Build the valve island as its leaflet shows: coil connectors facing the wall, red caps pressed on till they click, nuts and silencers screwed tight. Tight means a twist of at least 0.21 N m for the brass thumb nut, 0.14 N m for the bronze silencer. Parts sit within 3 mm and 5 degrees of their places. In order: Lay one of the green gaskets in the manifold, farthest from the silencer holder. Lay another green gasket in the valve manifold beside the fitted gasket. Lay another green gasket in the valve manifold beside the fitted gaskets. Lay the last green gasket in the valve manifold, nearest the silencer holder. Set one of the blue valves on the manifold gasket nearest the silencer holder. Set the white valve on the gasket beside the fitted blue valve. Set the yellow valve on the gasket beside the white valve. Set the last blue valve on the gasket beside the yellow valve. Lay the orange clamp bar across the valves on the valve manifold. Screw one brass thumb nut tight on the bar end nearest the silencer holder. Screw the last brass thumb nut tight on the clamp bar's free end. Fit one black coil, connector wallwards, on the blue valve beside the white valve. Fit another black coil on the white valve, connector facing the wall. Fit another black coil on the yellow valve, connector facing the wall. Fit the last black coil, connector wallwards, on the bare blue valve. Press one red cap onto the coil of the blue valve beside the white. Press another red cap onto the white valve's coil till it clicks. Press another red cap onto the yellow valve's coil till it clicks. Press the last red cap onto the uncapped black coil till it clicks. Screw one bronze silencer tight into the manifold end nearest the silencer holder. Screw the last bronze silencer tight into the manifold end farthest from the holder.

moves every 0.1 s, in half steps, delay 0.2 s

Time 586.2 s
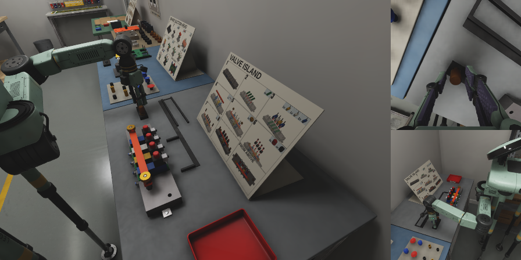C540 R431616446500600500581500441039e345565420

hold
hold
hold
hold
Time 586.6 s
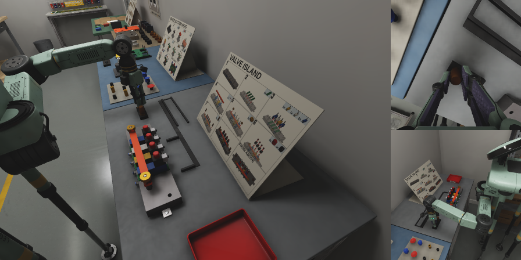C540 R431616446500600500581500441022e345565420

hold
R500480500
R500458500
R500442500
R501436496500498500500
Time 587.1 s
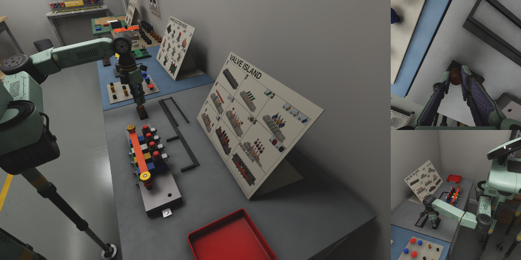C540 R431612446500600500581500441021e345563420

R508438478500476500500
R518444455502452501500
R526462427502430501500
R531484410500416500500e511472494
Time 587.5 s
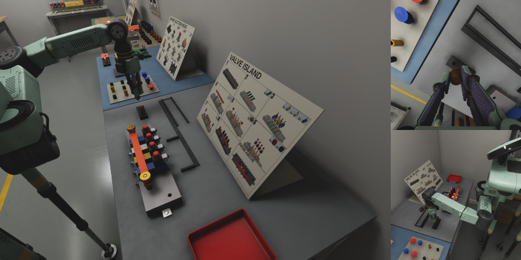C540 R433598440500600501593501463021e347554417

R535496403498408499500e516490503
R536502401498408499500e525498511
R537506400500408500500e534500516
R536512401498410499500e541506520
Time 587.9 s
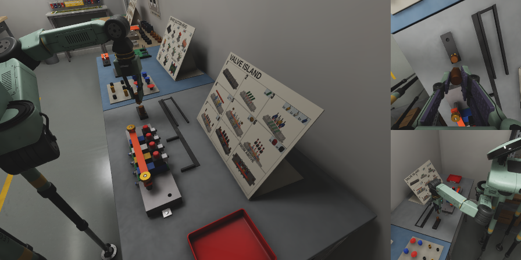C540 R441597419500600501596500528021e351549417

R531526413497416500500e536500516
R526538427497424500500e537508519
R517542456498452499500e525518517
R508540478498478499500
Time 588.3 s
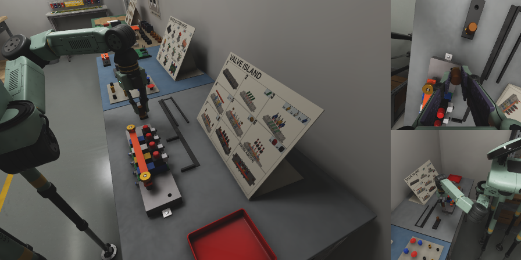C540 R447603402499600501565500576021e359549421

R501526493498492499500
hold
R500500500
hold
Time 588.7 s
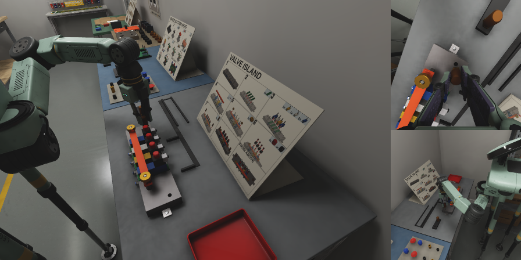C540 R448607400500600500561500580021e360551422

R499500502
R489502509
R480504517
R484504512
R493504505
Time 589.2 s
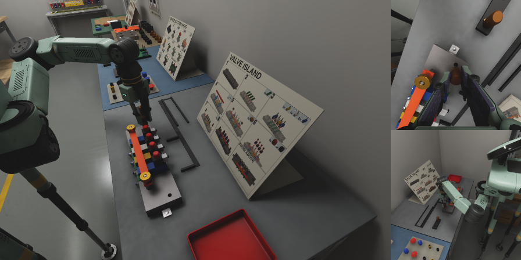C540 R446608401500600500561500580021e357553421

R499508502
R500512500
R500510500
R500508500
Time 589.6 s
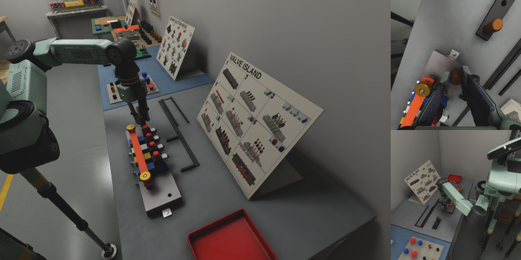C540 R445610402500600500561500579021e356554421

hold
hold
R500502500500536500500
R500502500500576500500
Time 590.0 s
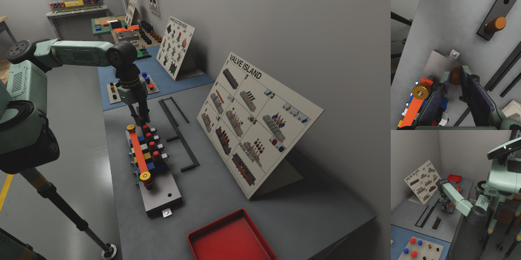C540 R445610402500600500561500579021e356554422

R500502500500602500500e513554522
R500502500500614500500
R500502500500620500500e506528511
R500502500500622500500e503506503
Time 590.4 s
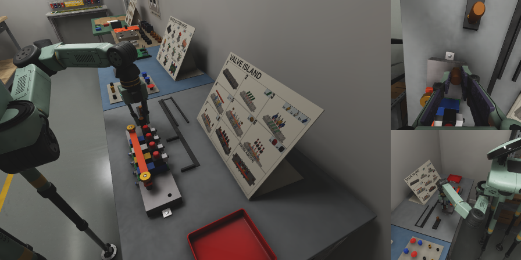C540 R445610402500600500594500535021e358563426

R500502500500622500500e500500500
R500502500500620500500e498498499
R500502500500622500500e499504502
R499502502500620500500e498498499
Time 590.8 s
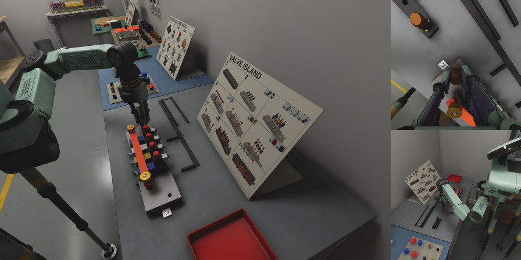C540 R445610402500600500580500440021e359564426

R497502500500618500500e499508502
R497500500500618500500e497504500
R497500500500622500500e502506501
R499500502500620500500e500500500
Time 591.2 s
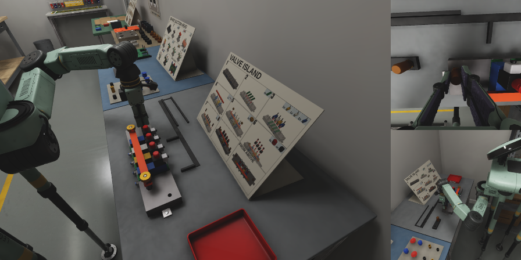C540 R445610402500600500503500400021e359564426

R499500502502622501500e500498500
R499500502502618501500e500498500
R499500502502620501500e498494499
R499500502500620500500e500502500
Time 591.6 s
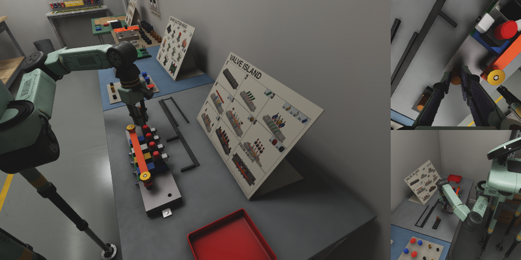C540 R445610402500600500432500427021e359565426

R499500502500618500500e498498499
R499500502500622500500e500500500
R499500502502620501500e500496500
R499500502502620501500e503504503
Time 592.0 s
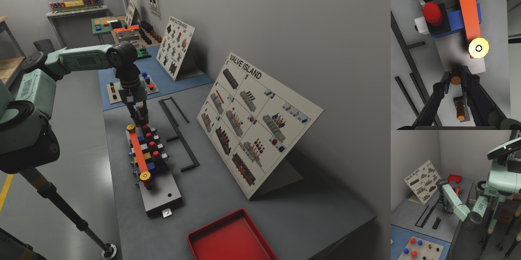C540 R445611402501600499400501507021e358565426

R499500502500620500500e500502500
R499500502500616500500e498498499
R499500502500602500500e498496499
R499500502500580500500
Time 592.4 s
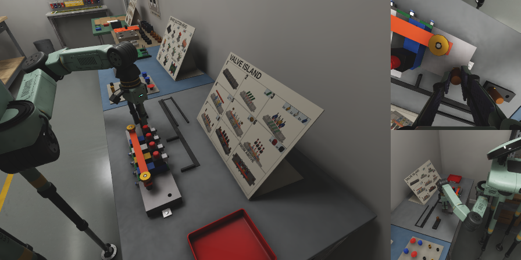C540 R445611402500600499443501582021e359565426

R499500502500546500500
hold
R499500502503502500500
hold
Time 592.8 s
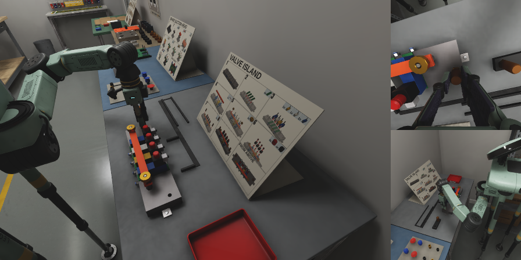C540 R445611402500600499488501599021e359567427

hold
R499500502500462500506
R499500502500422500500e489460485
R499500502500396500500
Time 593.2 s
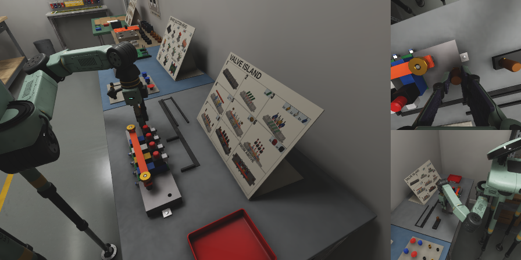C540 R445611402500600500479500598023e359566426

R500498500500388500500
R500498500500384500500
R500500500500382500500e495472488
R500500500498378499500e496500499
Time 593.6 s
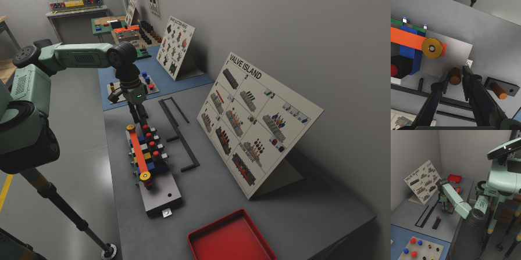C540 R445610402500600500421500562028e357554422

R500500500498380499500e498500499
R500500500500378500500e500500500
R500500500500380500500e500506503
R500500500500382500500e500498500
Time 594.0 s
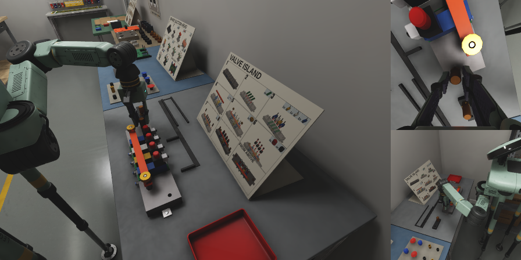C540 R445611402500600500403500477028e356553421

R500500500500380500500e502500501
R500500500500378500500e502504501
R500500500500380500500e500500500
R500500500500380500500e500500500
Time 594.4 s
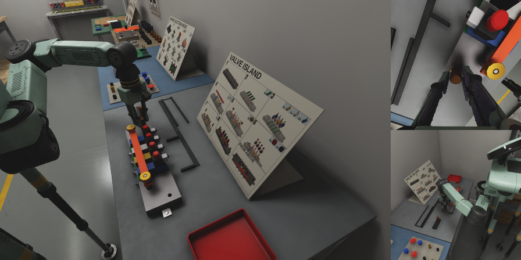C540 R445611402500600500457500410028e356554422

R500500500500380500500e500492497
R500500500500382500500e501498498
R500500500500380500500e503506503
R500500500500380500500e500498500
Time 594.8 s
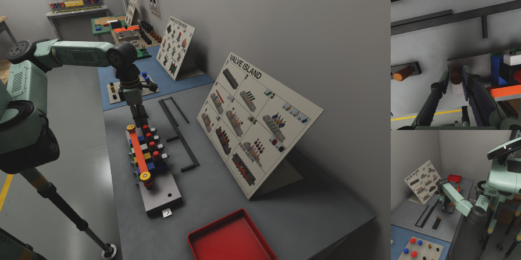C540 R445611402500600500543500410028e356553421

R500500500500382500500e500498500
R500500500500380500500e502504501
R500500500500380500500e500500500
R500500500500380500500e500500500
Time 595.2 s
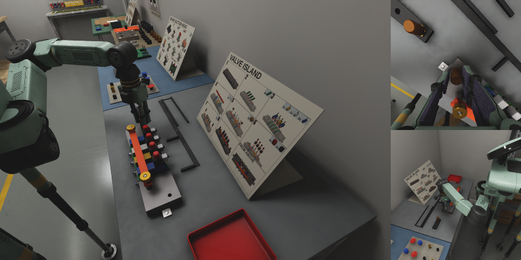C540 R445611402500600500597500476028e356554422

R500500500500384500500e498492496
R500500500500398500500
R500500500500418500493e498480490
R500500500500452500500
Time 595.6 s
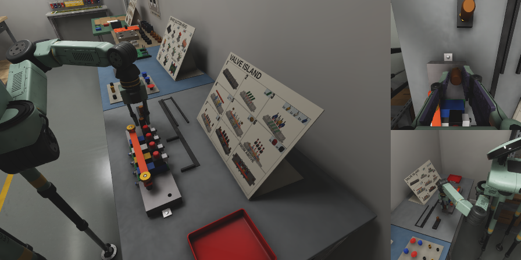C540 R445611402500600500576500565028e356551420

hold
hold
hold
hold
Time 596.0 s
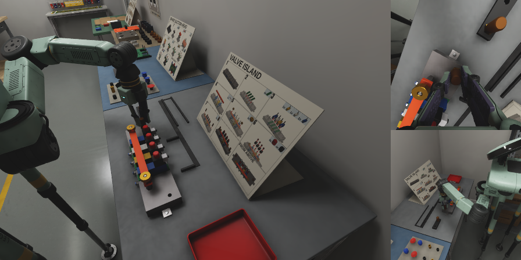C540 R445611402500600500560500580022e356550420

R500500500500538500500
R500500500500576500500e506544521
R500500500500600500500
R500500500500612500500
R500500500500620500500
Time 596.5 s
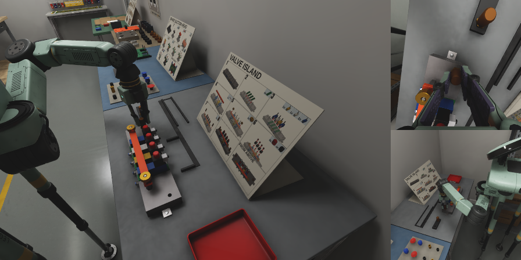C540 R445611402500600500585500553022e357557423

R500500500500620500500e506528511
R500500500500618500500e503514505
R500500500500618500500e500500500
R498500499500620500500e497496497
